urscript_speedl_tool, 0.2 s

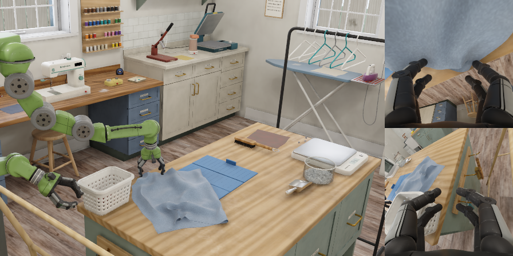R -404 890 1491, 85 53 -1, -31 48 -82, 28, tips 19 -22 146, 18 22 147, -18 22 147, -18 -22 147. L -155 1001 1973, 2 98 21, -97 7 -23, 88, tips 18 54 148, 18 -51 150, -18 -45 149, -18 44 149. Camera 1924, 2 36 93, 100 -5 0

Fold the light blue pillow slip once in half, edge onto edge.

speedl(in_tool([0.000, 0.000, 0.000, 0.00, 0.00, 0.00]), a=5) # right
rq_move(198) # right
set_thumb([0.000, 0.000, 0.000]) # right
set_index([0.000, 0.000, 0.000]) # right
set_middle([0.000, 0.000, 0.000]) # right
set_ring([0.000, 0.000, 0.000]) # right
speedl(in_tool([-0.005, 0.001, -0.009, 0.14, -0.02, -0.03]), a=5) # left
rq_move(72) # left
set_thumb([0.000, 0.038, -0.003]) # left
set_index([0.000, -0.036, -0.009]) # left
set_middle([0.000, -0.050, -0.007]) # left
set_ring([0.000, 0.050, -0.007]) # left
